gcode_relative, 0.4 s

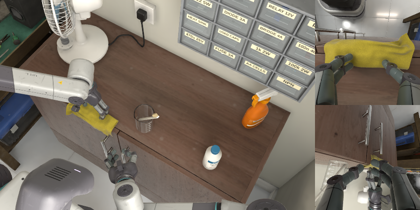R 406 111 826, 57 59 -57, -77 63 -13, 15, tips 0 -17 145, 12 15 146, -12 16 146. L 499 295 818, 0 -2 -100, 1 100 -2, 66, tips 0 42 146, 12 -41 146, -12 -41 147. Camera 118 -215 1950, 41 25 -88, 53 -85 1

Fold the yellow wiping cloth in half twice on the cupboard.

T1 G91 G1 X0.0 Y0.0 Z0.0 A0.0 B0.0 C0.0 S15.4
T2 G91 G1 X-4.8 Y0.1 Z0.1 A0.0 B0.0 C0.4 S66.3
